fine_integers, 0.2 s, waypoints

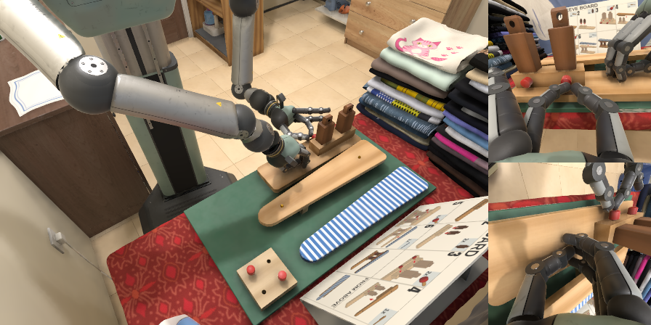R 393 317 45, -10 58 -81, -13 80 59, 0, tips 0 -1 141, 23 -1 142, 0 11 148, -23 3 145. L 313 402 49, 97 25 0, 24 -95 -19, 0, tips 0 11 145, 23 -99 133, 0 -5 147, -23 -103 129. Camera 868 -22 730, -61 22 -76, 41 91 -6
39294,31723,4533,2306,-29310,-9493,0,0,-63,14146,2303,-138,14165,0,1120,14838,-2303,272,14474,31281,40174,4852,-20275,-610,-19802,0,0,1088,14475,2303,-9878,13256,0,-542,14705,-2303,-10285,12900

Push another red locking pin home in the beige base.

39125,31684,3450,2280,-29394,-9351,0,0,-220,14228,2303,342,14548,0,240,14539,-2303,268,14525,31324,40233,4788,-20292,-620,-19798,0,0,588,14475,2303,-10276,12873,0,-472,14682,-2303,-10307,12889
